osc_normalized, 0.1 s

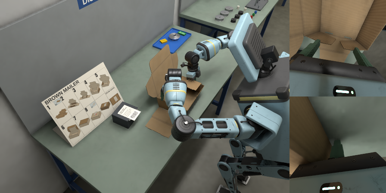R 508 -44 23, -24 3 -97, 5 -100 -4, 0. L 517 245 100, 1 1 -100, -100 -8 -1, 108. Base. Camera 82 1071 1102, 42 -55 -72, -81 -59 -2

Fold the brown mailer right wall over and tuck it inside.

[0.000, 0.000, 0.000, 0.000, 0.000, 0.000, 1.00, 0.001, -0.006, -0.022, 0.000, 0.000, 0.000, -0.62, 0.000, 0.000, 0.000]
